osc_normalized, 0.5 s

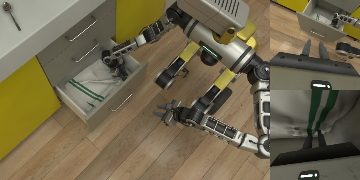R 231 -356 173, -23 52 -82, -91 -41 0, 19. L 398 -12 560, 14 -70 -70, -98 -20 0, 28. Camera 829 137 1765, -33 -22 -92, -68 73 6

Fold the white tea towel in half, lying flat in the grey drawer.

[-0.008, 0.013, -0.029, 0.000, 0.000, 0.000, 0.65, 0.000, 0.000, 0.000, 0.000, 0.000, 0.000, 0.49]
